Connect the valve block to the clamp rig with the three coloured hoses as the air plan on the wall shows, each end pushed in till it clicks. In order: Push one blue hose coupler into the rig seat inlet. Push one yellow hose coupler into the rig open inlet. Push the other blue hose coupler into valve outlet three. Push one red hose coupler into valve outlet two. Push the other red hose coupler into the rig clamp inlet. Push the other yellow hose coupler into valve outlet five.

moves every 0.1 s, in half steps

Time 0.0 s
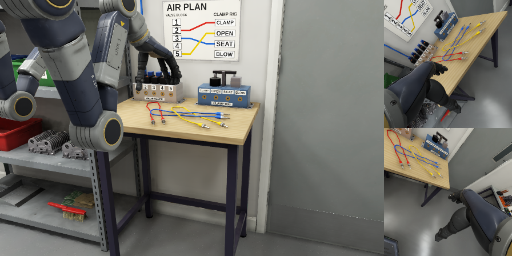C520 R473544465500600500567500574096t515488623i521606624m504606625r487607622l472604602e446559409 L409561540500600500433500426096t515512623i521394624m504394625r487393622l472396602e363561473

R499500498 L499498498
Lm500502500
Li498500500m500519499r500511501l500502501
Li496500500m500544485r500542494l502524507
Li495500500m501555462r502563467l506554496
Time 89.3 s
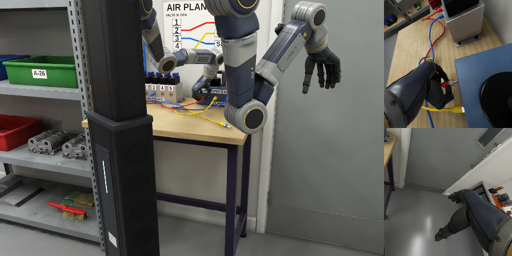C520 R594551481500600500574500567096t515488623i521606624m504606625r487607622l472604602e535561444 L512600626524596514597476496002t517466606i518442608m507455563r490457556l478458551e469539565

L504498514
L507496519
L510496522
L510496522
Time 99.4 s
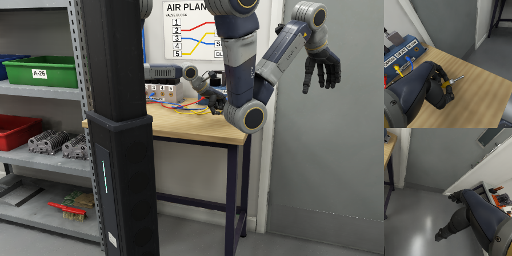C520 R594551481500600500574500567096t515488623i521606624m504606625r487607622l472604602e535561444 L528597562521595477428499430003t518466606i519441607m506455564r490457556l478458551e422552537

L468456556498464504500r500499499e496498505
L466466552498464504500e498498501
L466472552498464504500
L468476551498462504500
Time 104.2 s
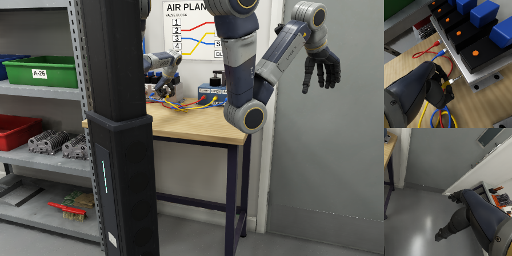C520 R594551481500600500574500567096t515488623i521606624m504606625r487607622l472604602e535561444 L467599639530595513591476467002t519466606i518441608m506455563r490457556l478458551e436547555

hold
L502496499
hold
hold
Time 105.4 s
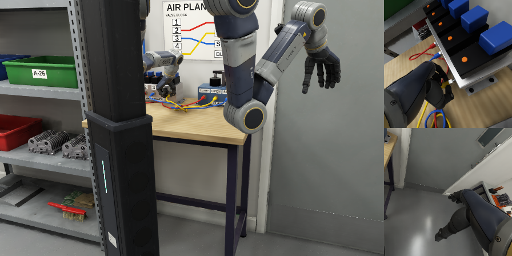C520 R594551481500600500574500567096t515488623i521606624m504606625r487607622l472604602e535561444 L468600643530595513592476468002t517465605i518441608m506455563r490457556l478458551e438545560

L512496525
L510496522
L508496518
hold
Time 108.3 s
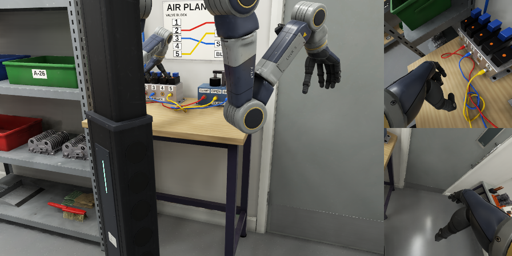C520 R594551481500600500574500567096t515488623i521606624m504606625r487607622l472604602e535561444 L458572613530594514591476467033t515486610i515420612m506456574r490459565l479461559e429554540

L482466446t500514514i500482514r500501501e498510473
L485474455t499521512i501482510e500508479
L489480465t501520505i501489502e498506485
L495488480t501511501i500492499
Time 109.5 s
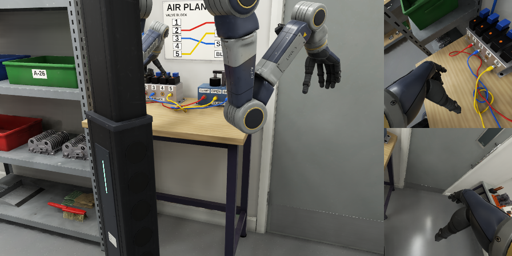C520 R594551481500600500574500567096t515488623i521606624m504606625r487607622l472604602e535561444 L455567604530595513591476467071t515512623i515396624m506456574r490460566l479461559e429556535

hold
hold
hold
hold
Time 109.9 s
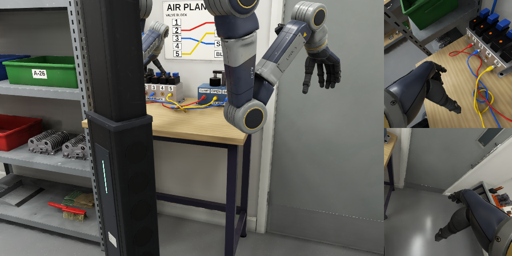C520 R594551481500600500574500567096t515488623i521606624m504606625r487607622l472604602e535561444 L455567604530595513591476467071t515512623i515396624m506456574r490460566l479461559e429556535

done
